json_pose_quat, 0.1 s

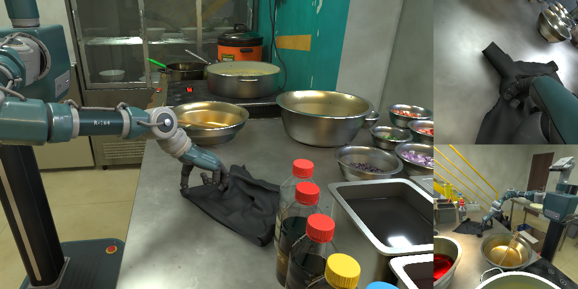R 518 -316 815, 1 1 -100, 98 17 1, 76, tips 15 1 124, 24 94 125, 6 88 125, -10 40 66, -21 39 60. Camera 473 -988 1253, 10 90 -43, 99 -12 0
{"arm": {"position": [0.518, -0.316, 0.815], "rotation": [0.002, 0.643, 0.766, 0.005], "gripper": 0.076, "thumb": [0.015, 0.001, 0.124], "index": [0.024, 0.094, 0.125], "middle": [0.006, 0.088, 0.125], "ring": [-0.010, 0.040, 0.066], "little": [-0.021, 0.039, 0.060]}}

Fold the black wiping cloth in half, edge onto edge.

{"arm": {"position": [0.514, -0.317, 0.814], "rotation": [0.000, 0.643, 0.766, 0.003], "gripper": 0.086, "thumb": [0.016, -0.004, 0.123], "index": [0.024, 0.100, 0.125], "middle": [0.006, 0.093, 0.125], "ring": [-0.010, 0.041, 0.066], "little": [-0.021, 0.039, 0.059]}}
